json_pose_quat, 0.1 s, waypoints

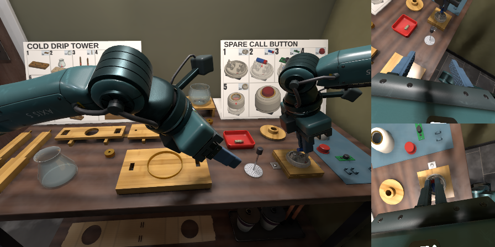R 439 -328 71, 1 -42 -91, -100 -1 0, 9. L 363 -80 147, 25 -66 -71, -94 -34 0, 78. Base. Camera 118 -4 365, 83 -4 -56, -4 -100 0
{"right": {"position": [0.439, -0.328, 0.071], "rotation": [0.152, 0.693, -0.688, 0.155], "gripper": 0.009}, "left": {"position": [0.363, -0.080, 0.147], "rotation": [0.218, 0.757, -0.530, 0.316], "gripper": 0.078}, "base": [0.000, 0.000, 0.000]}

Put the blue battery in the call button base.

{"right": {"position": [0.438, -0.328, 0.068], "rotation": [0.151, 0.693, -0.688, 0.154], "gripper": 0.006}}
